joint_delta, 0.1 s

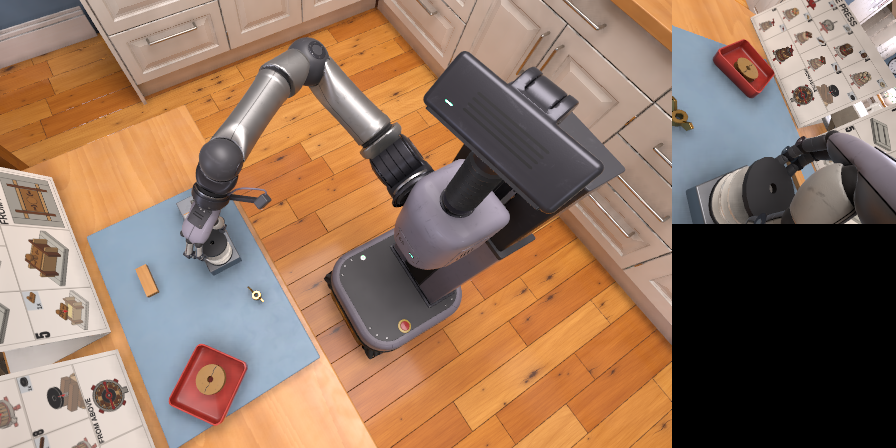R joints 148 59 49 106 -72 -58 13, 501 -182 914, 2 -4 -100, 89 45 0, 50, tips 12 7 105, 20 70 105, 5 69 105, -8 36 47. Torso joints 556. Base. Camera 442 142 1640, -23 -31 -92, -87 49 6

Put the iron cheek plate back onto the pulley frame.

R496502501496505504495486t503535492i498482497m500483495r500500500 B500500500
